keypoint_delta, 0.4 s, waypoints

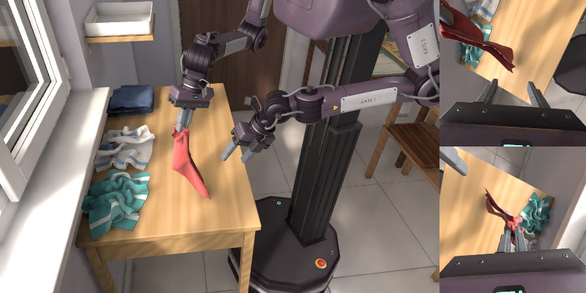R -107 565 774, -27 94 -21, -80 -35 -49, 8. L 47 628 715, -49 87 7, 83 44 35, 61. Base. Camera 1577, 0 64 77, 100 0 0

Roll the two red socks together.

R507484514489495485493491483 L509504509481498489481479528 B500500500
